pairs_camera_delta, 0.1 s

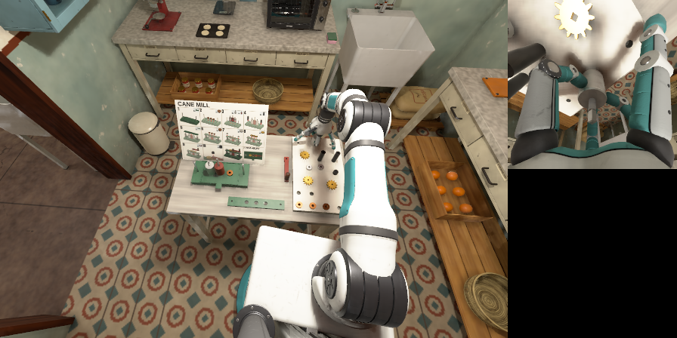R 319 -153 1109, 0 50 87, 27 -84 48, 37, tips 0 -26 132, 100 -32 140, 16 21 132, -16 22 133, -92 -30 144. Base. Camera 926, 0 -50 -87

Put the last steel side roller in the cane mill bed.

position x=+0 y=+0 z=+0 grip=-15 thumb thumb_x=+0 thumb_y=+8 thumb_z=-4 index index_x=+1 index_y=+0 index_z=+0 middle middle_x=-5 middle_y=-5 middle_z=-4 ring ring_x=+4 ring_y=-7 ring_z=-4 little little_x=+4 little_y=+1 little_z=+1 | base forward=+0 left=+0 turn_left=+0.0
